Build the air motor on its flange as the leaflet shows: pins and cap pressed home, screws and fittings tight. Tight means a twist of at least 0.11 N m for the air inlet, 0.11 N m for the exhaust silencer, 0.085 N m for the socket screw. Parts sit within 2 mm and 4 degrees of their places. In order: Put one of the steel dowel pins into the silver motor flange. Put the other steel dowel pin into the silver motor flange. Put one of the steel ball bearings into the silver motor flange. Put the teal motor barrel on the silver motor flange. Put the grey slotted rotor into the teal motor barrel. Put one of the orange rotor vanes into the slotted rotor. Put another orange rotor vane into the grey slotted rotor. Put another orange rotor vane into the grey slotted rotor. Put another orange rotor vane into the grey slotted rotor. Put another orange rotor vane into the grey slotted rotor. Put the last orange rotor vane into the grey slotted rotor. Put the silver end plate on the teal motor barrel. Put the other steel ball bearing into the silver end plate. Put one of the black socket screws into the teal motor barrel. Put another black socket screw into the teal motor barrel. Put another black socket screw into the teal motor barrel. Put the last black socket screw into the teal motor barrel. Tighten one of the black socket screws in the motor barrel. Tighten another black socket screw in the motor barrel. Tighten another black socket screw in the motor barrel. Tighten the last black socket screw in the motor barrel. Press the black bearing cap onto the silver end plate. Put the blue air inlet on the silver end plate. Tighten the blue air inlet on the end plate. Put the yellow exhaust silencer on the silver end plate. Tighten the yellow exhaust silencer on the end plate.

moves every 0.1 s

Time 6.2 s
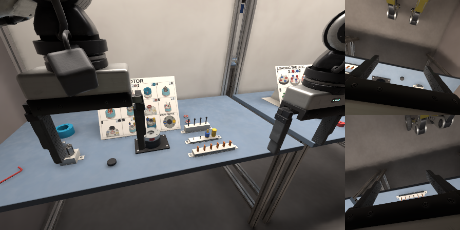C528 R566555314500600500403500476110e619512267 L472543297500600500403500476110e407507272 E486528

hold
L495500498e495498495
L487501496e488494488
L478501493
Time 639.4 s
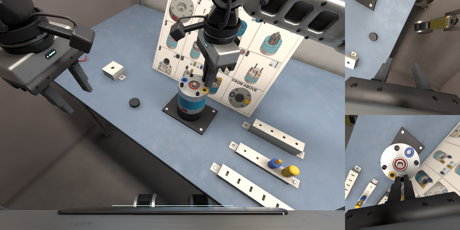C558 R522576323501600500477500597009e588534298 L448563298500600500464500407050e381514272 E500557

R500500500500525500500
R500500500500535500500
R500500500500539500500
R500500500500540500500
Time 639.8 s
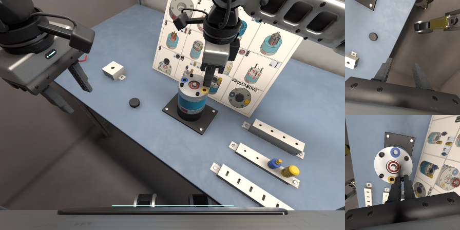C558 R522576323501600500530500596009e587535298 L448563298500600500464500407050e381514272 E500557

R500500500500539500500
R500500500500539500500
R500500500500539500500
R500500500500539500500
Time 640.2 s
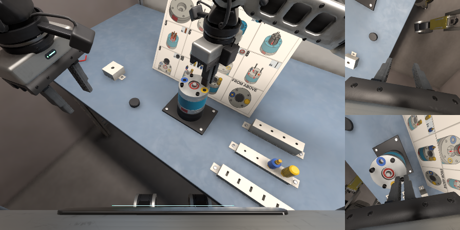C558 R522576322500600499578500563009e587536298 L448563298500600500464500407050e381514272 E500557

R500500500500539500500
R500500500500540500500
R500500500500540500500
R500500500500539500500
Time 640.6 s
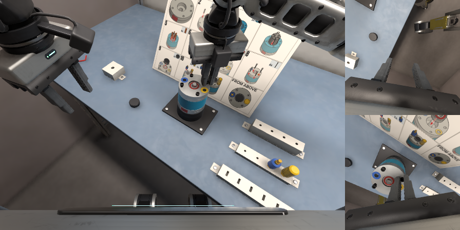C558 R522576322500600499600500507009e587537298 L448563298500600500464500407050e381514272 E500557

R500500500500539500500
R500500500500539500500
R500500500500539500500
R500500500500539500500
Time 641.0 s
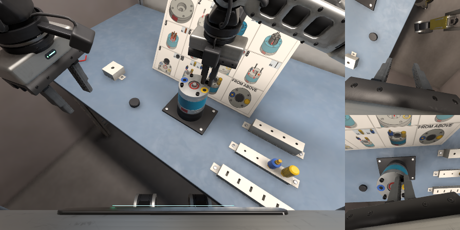C558 R521576322499600499587500450009e587538297 L448563298500600500464500407050e381514272 E500557

R500500500500539500500
R500500500500539500500
R500500500500540500500
R500500500500540500500
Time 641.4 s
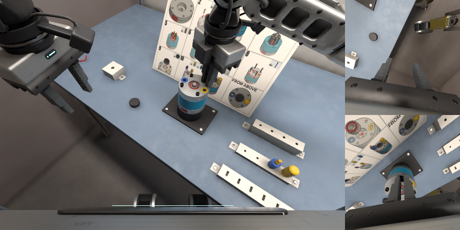C558 R521576322499600500543500410009e587539297 L448563298500600500464500407050e381514272 E500557

R500500500500530500500
R500500500500514500500
hold
hold
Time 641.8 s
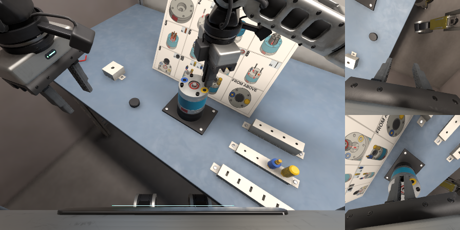C558 R521576322499600500524500403009e587540297 L448563298500600500464500407050e381514272 E500557

R500500500500500500507
hold
hold
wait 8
R500500500500500500496
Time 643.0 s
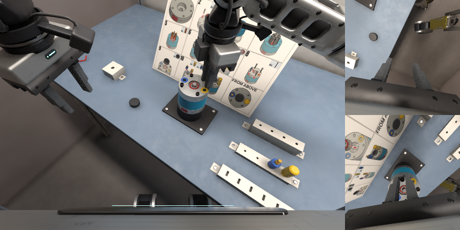C558 R521576322499600500524500403016e587540297 L448563298500600500464500407050e381514272 E500557

hold
R500500500500500500497
hold
R500500500500500500497
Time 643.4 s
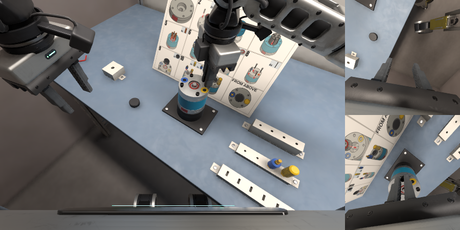C558 R521576322499600500524500403009e587540297 L448563298500600500464500407050e381514272 E500557

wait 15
R500500500500500500507
hold
hold
hold
hold
hold
hold
hold
hold
hold
hold
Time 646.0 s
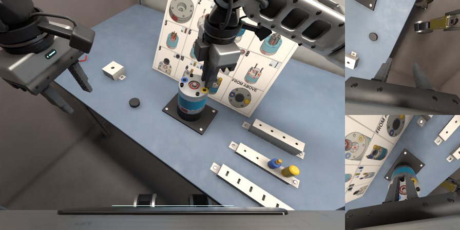C558 R521576322499600500524500403016e587540297 L448563298500600500464500407050e381514272 E500557

R500500500500493500500
R500500500500481500500
R500500500500472500500
R500500500500470500500
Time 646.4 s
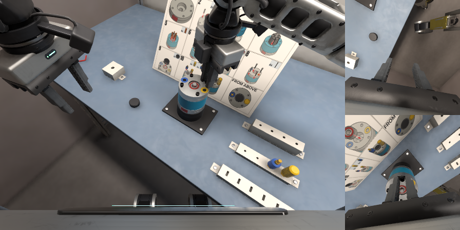C558 R521576322499600500548500412016e587539297 L448563298500600500464500407050e381514272 E500557

R500500500500470500500
R500500500500469500500
R500500500500469500500
R500500500501470500500
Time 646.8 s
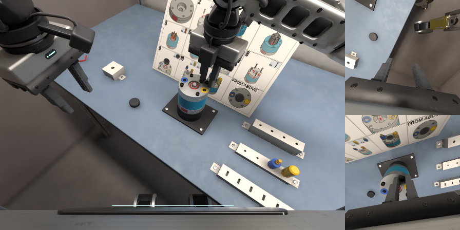C558 R521576322499600499582500443016e587538297 L448563298500600500464500407050e381514272 E500557

R500500500501470500500
R500500500500470500500
R500500500500469500500
R500500500500469500500
